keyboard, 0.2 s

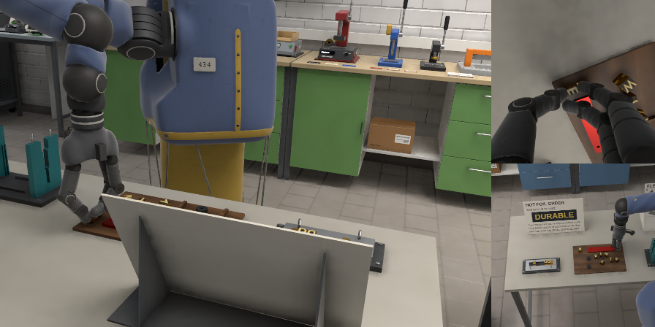R -287 442 886, 1 100 0, 69 -1 72, 3, tips 0 -20 177, 15 17 180, -15 -7 164. Base. Camera 1358, 2 35 94, 100 -4 0

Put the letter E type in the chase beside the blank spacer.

> x3 thumb 0 1 -1
